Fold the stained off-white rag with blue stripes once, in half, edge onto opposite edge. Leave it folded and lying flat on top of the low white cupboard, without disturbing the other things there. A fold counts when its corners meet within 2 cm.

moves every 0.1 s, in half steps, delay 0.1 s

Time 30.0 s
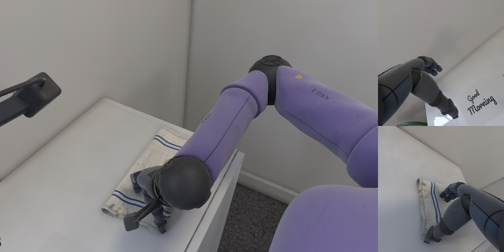C542 R486627333502600498455503589083t517490604i526591607m507591607e541578372 L446561288501600499589499455083t517511604i526408607m507408607e446534205

R502470500e496472501
R502450500e494446503
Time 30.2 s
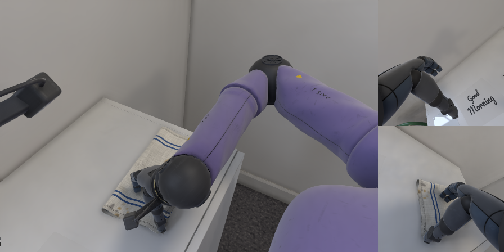C542 R486626333502600498455503589083t517490604i526591607m507591607e541578372 L446561288501600499589499455083t517511604i526408607m507408607e446534205

R502438500502496502500i500501500e501432506
R505438503502490500500i500501500e511432504
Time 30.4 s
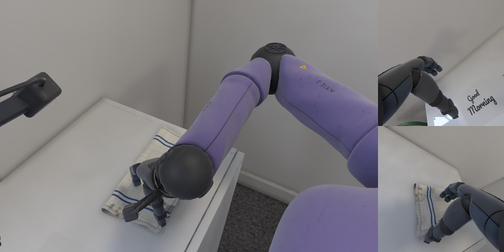C542 R486620333501600498455502589083t517490604i526591607m507591607e541572372 L446561288501600499589499455083t517511604i526408607m507408607e446534205

R505450503500480500500i500499500e523446506
R505464503500472500500i500499500e532470511
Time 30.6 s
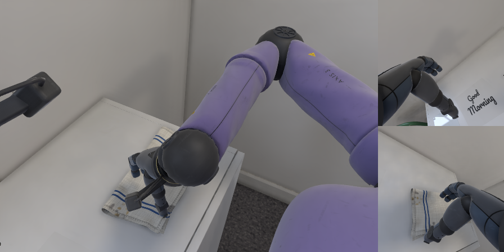C542 R486614334501600499451502587083t517490604i526591607m507591607e542564373 L446561288501600499589499455083t517511604i526408607m507408607e446534205

R505466505502468500500e539482514
R505464507502466502500
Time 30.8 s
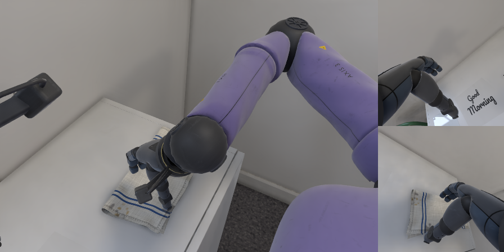C542 R486611334502600499441502581083t517490604i526591607m507591607e545561374 L446561288501600499589499455083t517511604i526408607m507408607e446534205

R505462507500466502500
R505464507500466500500
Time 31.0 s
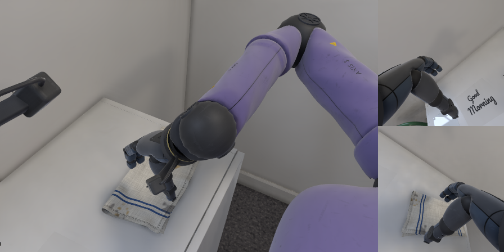C542 R487607335501600500431501572083t517490604i526591607m507591607e550559376 L446561288501600499589499455083t517511604i526408607m507408607e446534205

R503462508500468500500
R505462507502468502500
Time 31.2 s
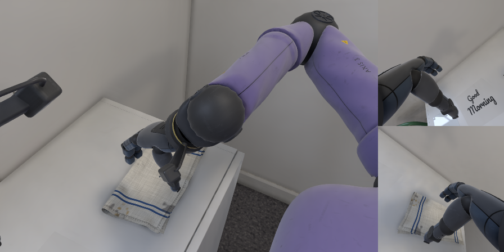C542 R487603336501600500422501563083t517490604i526591607m507591607e556558377 L447561288501600499589499455083t517511604i526408607m507408607e446534205

R505462507502468502500
R505468505500472500500
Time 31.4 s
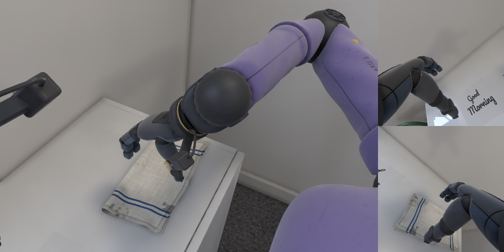C542 R488599337500600500415500553083t517490604i526591607m507591607e560557378 L446561288501600499589499455083t517511604i526408607m507408607e446534205

R503474504500480500500
R502482502500486500500
